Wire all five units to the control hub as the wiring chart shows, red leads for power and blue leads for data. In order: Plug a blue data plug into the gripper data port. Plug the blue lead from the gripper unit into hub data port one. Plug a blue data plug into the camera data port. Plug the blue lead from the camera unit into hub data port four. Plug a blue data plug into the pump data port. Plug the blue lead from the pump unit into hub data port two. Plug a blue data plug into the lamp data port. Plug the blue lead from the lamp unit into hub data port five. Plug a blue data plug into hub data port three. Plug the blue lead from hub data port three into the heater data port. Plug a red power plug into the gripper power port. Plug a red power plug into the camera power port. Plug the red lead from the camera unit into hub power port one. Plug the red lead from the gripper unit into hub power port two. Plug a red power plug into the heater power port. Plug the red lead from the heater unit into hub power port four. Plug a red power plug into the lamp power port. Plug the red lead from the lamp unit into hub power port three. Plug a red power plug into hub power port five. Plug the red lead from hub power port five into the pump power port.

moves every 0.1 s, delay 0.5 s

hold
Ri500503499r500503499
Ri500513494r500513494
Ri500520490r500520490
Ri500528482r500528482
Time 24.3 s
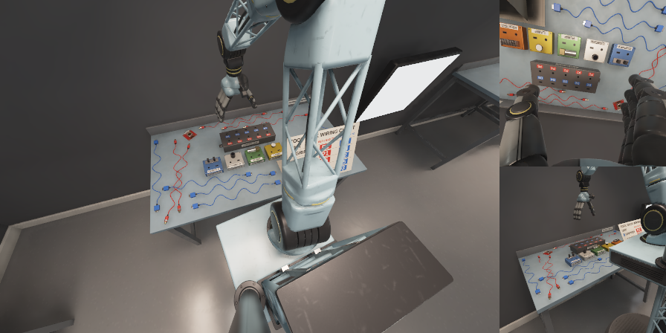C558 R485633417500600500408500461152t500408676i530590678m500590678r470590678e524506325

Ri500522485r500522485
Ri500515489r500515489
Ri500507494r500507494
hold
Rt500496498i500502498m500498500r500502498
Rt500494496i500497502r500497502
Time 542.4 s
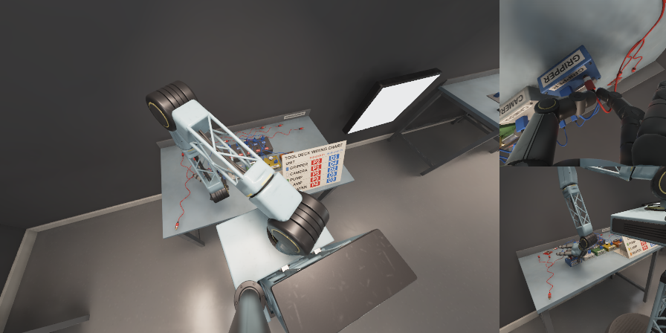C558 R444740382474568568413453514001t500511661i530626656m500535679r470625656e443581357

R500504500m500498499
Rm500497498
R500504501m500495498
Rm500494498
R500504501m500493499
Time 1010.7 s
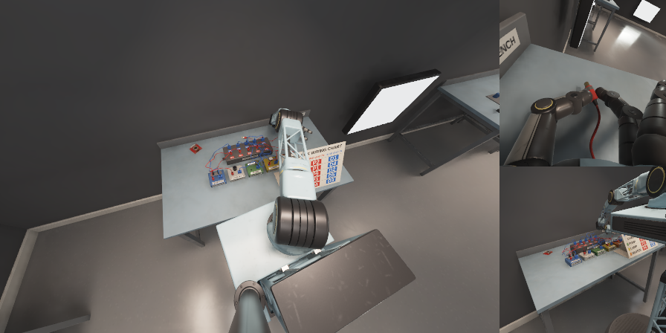C558 R609750504587547516531474409006t500505664i530625656m500533681r470625657e548643405

R517480508499497501500
R517480508499497501500
R516481507499497501500
R517481507499497501500
R517480508500497501500
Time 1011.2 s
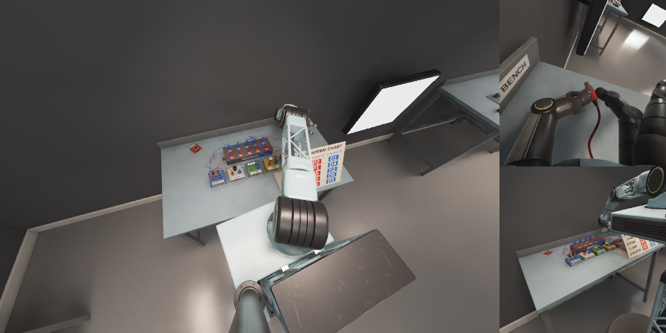C558 R616743510585548522537474411005t500505664i530625656m500533681r470625657e553637405

R517479507500497501500
R516479505499497501500
R515479504499497501500
R514478503499497501500
R513476501498497501500
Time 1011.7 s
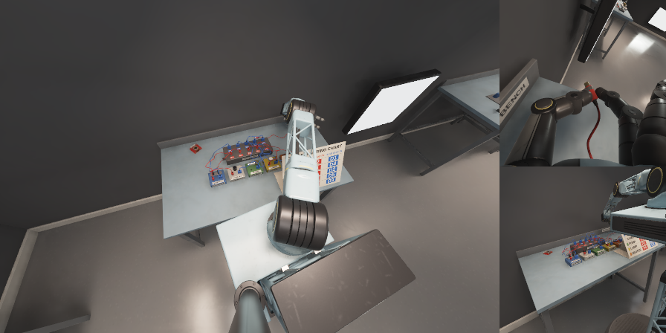C558 R626732515583549526543473414005t500505664i530625656m500533681r470625657e559629404

R512475499498497501500
R511475499498498501500
R511475498498498502500
R511475499498498502500
R511475498498498501500
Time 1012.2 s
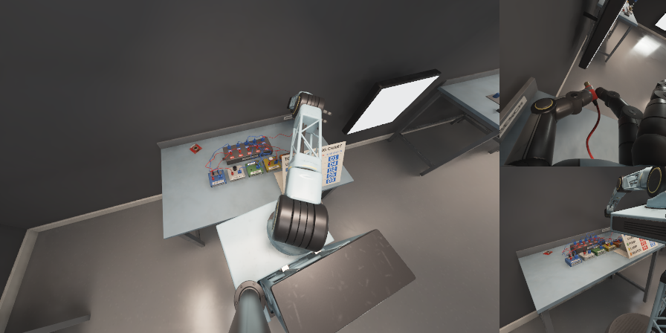C558 R633722518581551530548473417005t500505664i530625656m500533681r470625657e565619403

R510476498498498501500
R509476498498498502500
R509478498
R508483498499499501500
R505488500
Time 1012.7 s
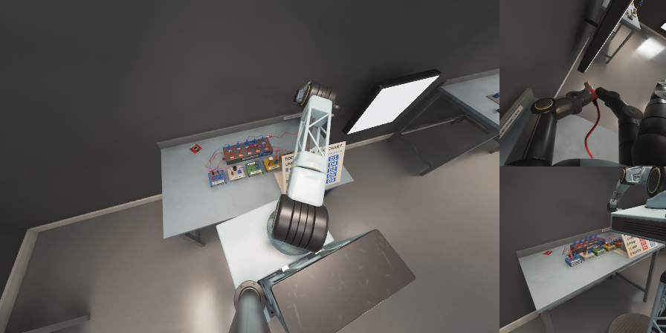C558 R640709517578554532552471420005t500505664i530625656m500533681r470625657e571606400

R502493500499499500500
hold
R500499500
hold
hold
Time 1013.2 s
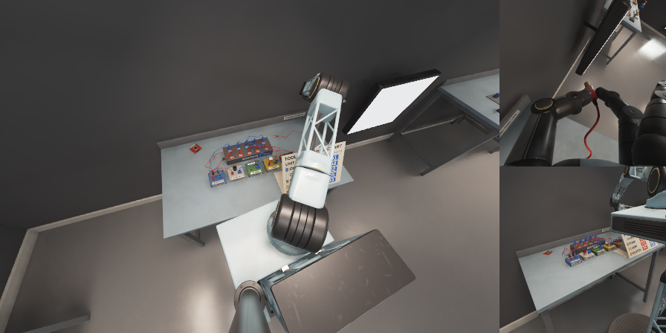C558 R645697517576556533555470423005t500505664i530625656m500533681r470625657e575596397

hold
R496500498501501502500
R492501496502503504500
R488502494503504506500
R485503493503505508500
R483502493503506510500
R481503491503507511500
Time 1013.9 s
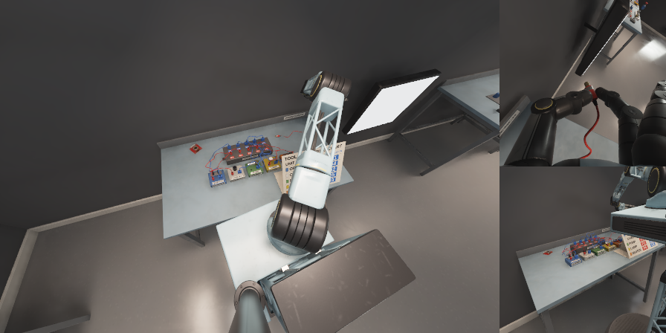C558 R646695517576557533556469424005t500505664i530625656m500533681r470625657e576595397

R480503491504507511500
R480502492504507510500
R480503492503507510500
R481504491503506511500
R482504491504506511500
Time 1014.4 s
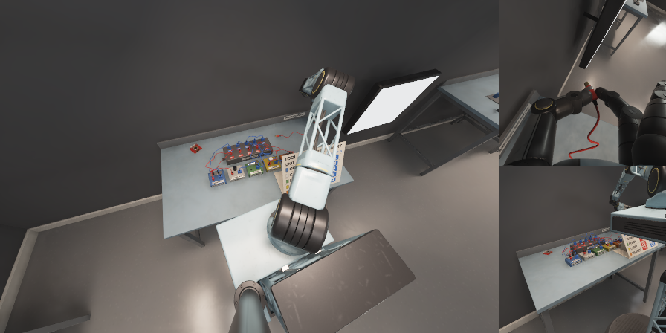C558 R639696514571564530553480418005t500505664i530625656m500533681r470625657e576591395

R482502491504507511500
R480503492504507511500
R481503492504506510500
R482503491503506510500
R482503491503507511500
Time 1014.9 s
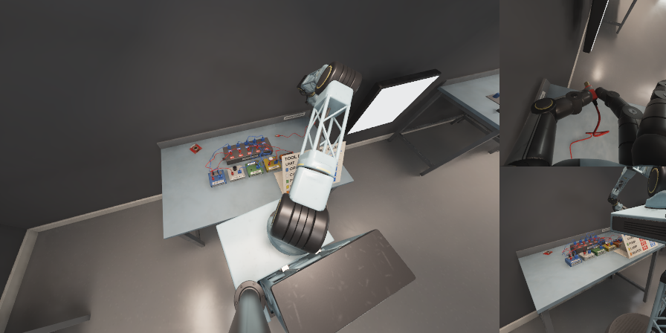C558 R628698509561574527545496411005t500505664i530625656m500533681r470625657e579585392

R481504492504507511500
R480504492504506511500
R482503491504506511500
R481504491503506511500
R480504488500505511500
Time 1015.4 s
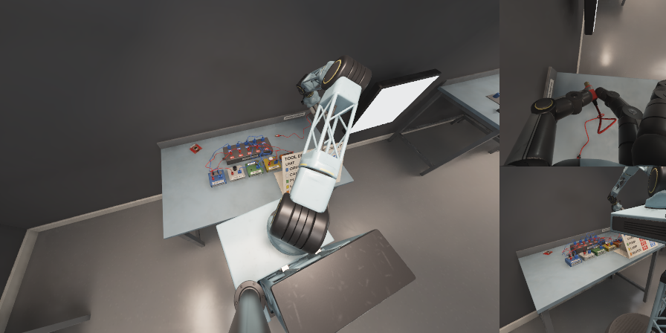C558 R618700504550582526533510406005t500505664i530625656m500533681r470625657e582580389

R477503486497503511500
R476501484495501512500
R475501483494500512500
R475502483494499512500
R475502483494499512500
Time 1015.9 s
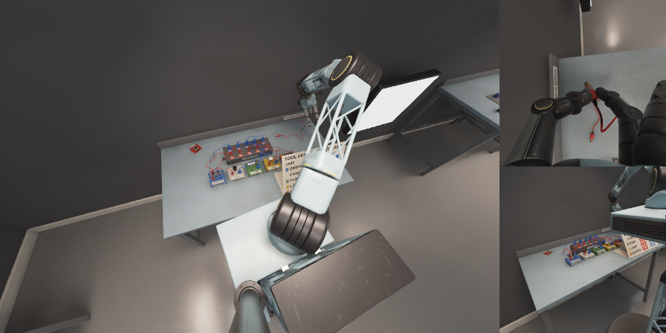C558 R607702500537589528518522404005t500505664i530625656m500533681r470625657e586575386

R474502483493499512500
R475502483493500512500
R474503483493500513500
R475503483493499513500
R475503482493499512500
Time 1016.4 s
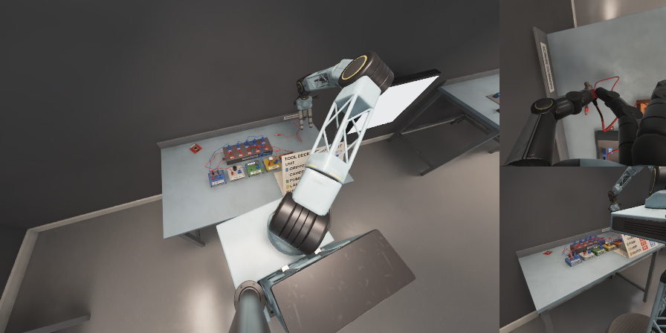C558 R595704493520596521511519402005t500505664i530625656m500533681r470625657e593574381

R475503482493499512500
R474503482493500512500
R475502483494500512500
R475503483494499513500
R475504483493499512500
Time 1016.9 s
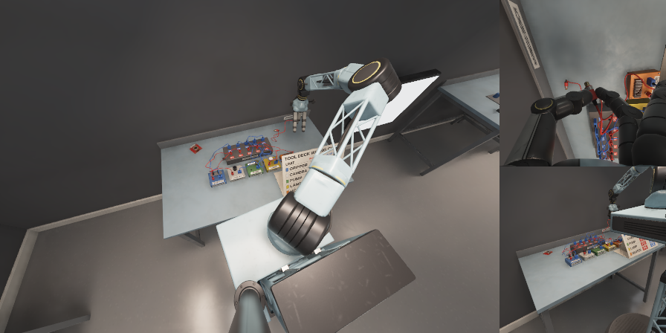C558 R580705483497600509508509401005t500505664i530625656m500533681r470625657e601578378

R476506486492500511500
R476507488490500510500e503528505
R477509489489500509500e505535505
R477509489489500509500e506539505
R478508489490501509500e506538505
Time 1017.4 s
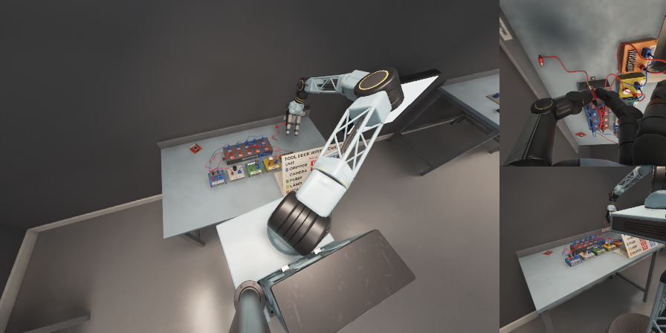C558 R566706473476597498507499400005t500505664i530625656m500533681r470625657e608584376

R478510488490501508500
R478509488490500508500e500535506
R477509489489500508500e500540505
R478510489489500509500
R478511489490501508500e497537505
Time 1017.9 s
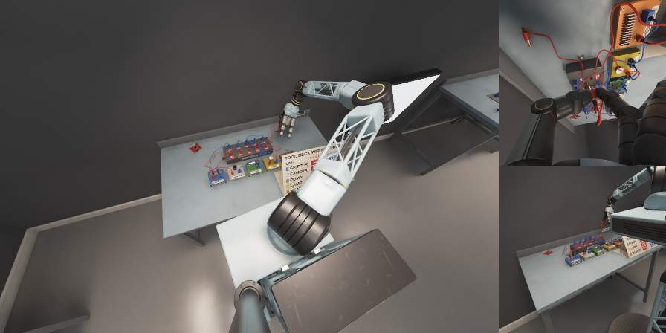C558 R553708466460590482508484402005t500505664i530625656m500533681r470625656e610598378

R480518489492501506500e498539502
R484523491495500504500
R489526494
R492528495
R496526497500500501500
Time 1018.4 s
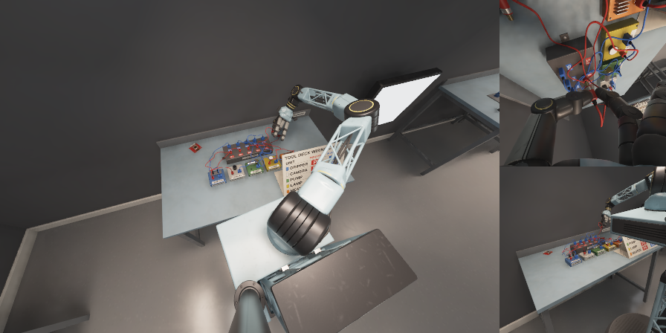C558 R540712460447578466511467406005t500505664i530625656m500533681r470625656e610616381

R499520499
R500511500
hold
hold
hold
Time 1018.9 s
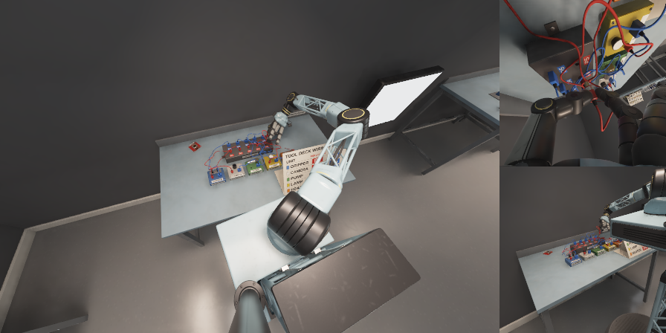C558 R533720456442571461513460409005t500505664i530625656m500533681r470625656e609626382

hold
hold
hold
R500500499500501500500
R501500498500502500500
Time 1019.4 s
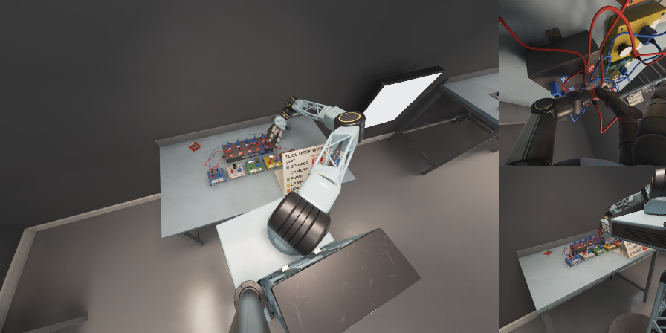C558 R532726455442571461513460409005t500505664i530625656m500533681r470625656e608630383

R502500497500503500500
R502500496501504500500
R502500495501505501500
R502500495500506501500e515504487
R503500495500506501500e516508486
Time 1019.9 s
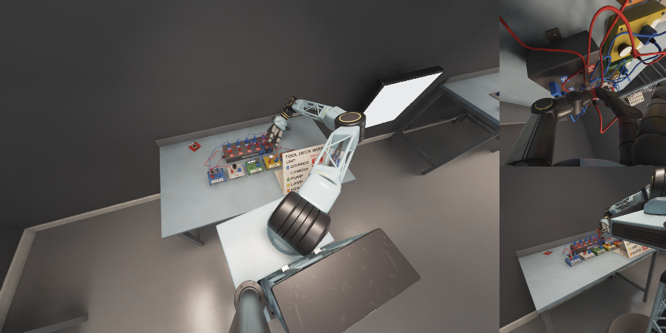C558 R532726455442571461513460409005t500505664i530625656m500533681r470625656e608630382

R502501495501506501500e516509485
R503502495501506501500
R501503496500506501500
R501505497500506500500
R501505497500505500500
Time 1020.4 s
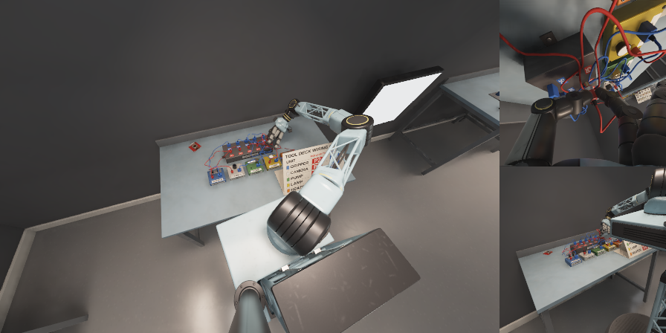C558 R533726453438571466505461408005t500505664i530625656m500533681r470625656e614630378

R502505498500504500500
R501505498
R499505500500501500500
R499504500500501500500
R500503500
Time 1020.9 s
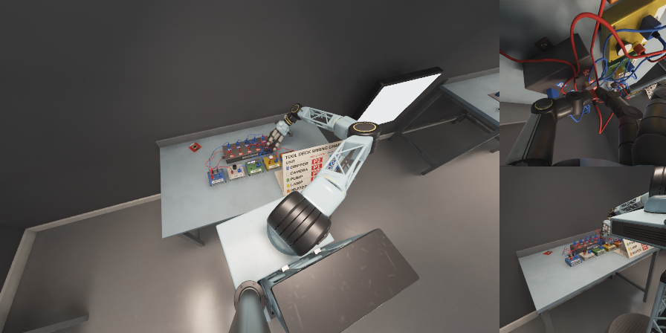C558 R534729451434571474495462408005t500505664i530625656m500533681r470625656e621634371

hold
hold
hold
R499500500
R499502501501501500500
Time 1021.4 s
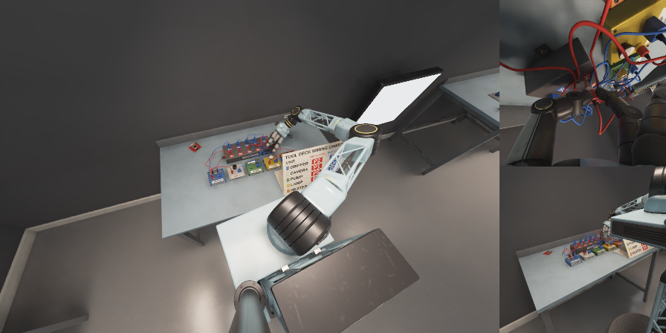C558 R534732451433570477492461408005t500505664i530625656m500533681r470625656e622635370

R498503503
R498502504
R498501505
R498501505
R498501505
R498500505
